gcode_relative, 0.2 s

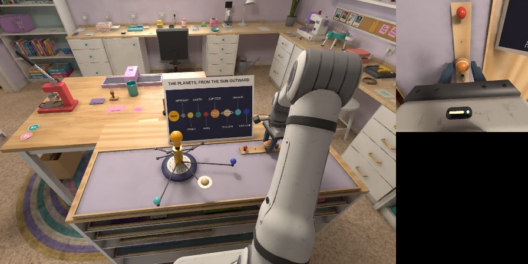R 555 -241 49, 0 0 -100, 100 5 0, 43. Base. Camera 6 140 658, 73 -8 -67, -11 -99 0

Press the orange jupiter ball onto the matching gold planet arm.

G91 G1 X-0.2 Y0.7 Z-4.8
